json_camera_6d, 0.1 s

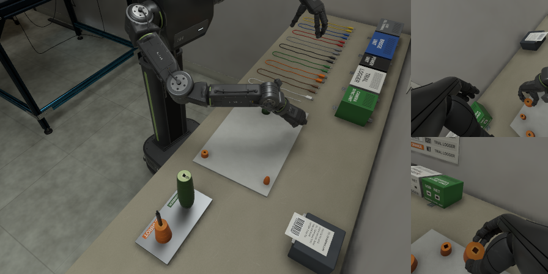R 336 -66 1066, 21 28 94, 90 33 -30, 27, tips 13 18 104, 20 57 105, 5 58 105, -8 33 49, -18 33 44. L 330 -354 930, 0 67 75, -71 -52 47, 81, tips 13 10 103, 18 -89 104, 3 -90 105, -11 -90 102, -24 -88 86. Base. Camera 828, 0 -67 -75
{"right": {"position": [0.336, -0.066, 1.066], "rotation": [0.390, -0.902, 0.183, 0.896, 0.326, -0.302], "gripper": 0.027, "thumb": [0.013, 0.018, 0.104], "index": [0.020, 0.057, 0.105], "middle": [0.005, 0.058, 0.105], "ring": [-0.008, 0.033, 0.049], "little": [-0.018, 0.033, 0.044]}, "left": {"position": [0.330, -0.354, 0.930], "rotation": [-0.701, 0.532, -0.475, -0.713, -0.524, 0.466], "gripper": 0.081, "thumb": [0.013, 0.010, 0.103], "index": [0.018, -0.089, 0.104], "middle": [0.003, -0.090, 0.105], "ring": [-0.011, -0.090, 0.102], "little": [-0.024, -0.088, 0.086]}, "base": [0.000, 0.000, 0.000]}

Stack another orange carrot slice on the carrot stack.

{"right": {"position": [0.295, -0.065, 1.011], "rotation": [0.481, -0.865, 0.144, 0.837, 0.405, -0.369], "gripper": 0.012, "thumb": [0.014, 0.032, 0.101], "index": [0.019, 0.050, 0.103], "middle": [0.005, 0.051, 0.103], "ring": [-0.008, 0.033, 0.049], "little": [-0.018, 0.034, 0.043]}, "left": {"position": [0.330, -0.354, 0.930], "rotation": [-0.701, 0.533, -0.475, -0.713, -0.523, 0.467], "gripper": 0.081, "thumb": [0.013, 0.010, 0.103], "index": [0.018, -0.089, 0.104], "middle": [0.003, -0.090, 0.105], "ring": [-0.011, -0.090, 0.102], "little": [-0.024, -0.088, 0.086]}, "base": [0.000, 0.000, 0.000]}
